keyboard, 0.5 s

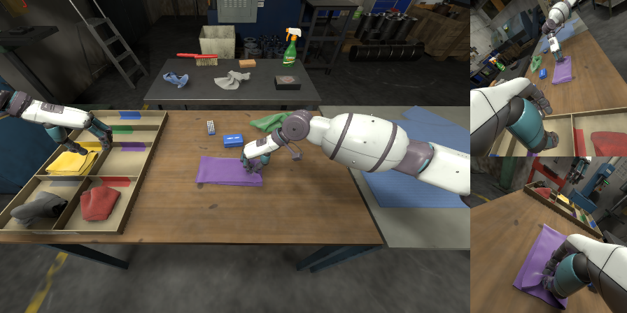R 77 579 416, 0 100 0, -99 0 13, 0, tips 22 52 151, 31 71 154, 6 69 152. L -450 414 381, 0 100 1, -91 0 -41, 41, tips 21 -27 154, 30 -89 155, 6 -89 155. Base. Head 0 50. Camera 1410, 0 77 64, 100 0 0

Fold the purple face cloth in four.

R> d3 r1 s2 z14 thumb -3 -35 11 index 0 23 8 middle -1 12 4
